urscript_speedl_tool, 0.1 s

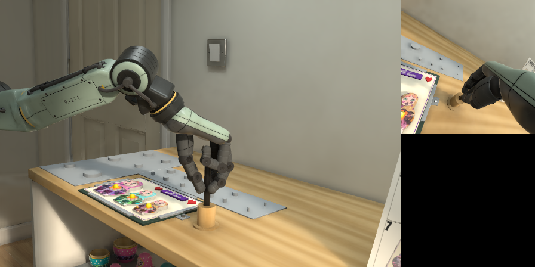R 14 251 835, 9 100 1, 93 -8 37, 0, tips 20 48 148, 30 66 150, 8 66 150, -13 52 67. Camera 1140, 0 18 98, 100 -3 0

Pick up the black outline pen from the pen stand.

speedl(in_tool([0.003, 0.003, -0.043, 0.00, 0.00, 0.00]), a=5)
rq_move(255)
set_thumb([0.000, 0.000, 0.000])
set_index([0.000, 0.000, 0.000])
set_middle([0.000, 0.000, 0.000])
set_ring([0.000, 0.000, 0.000])
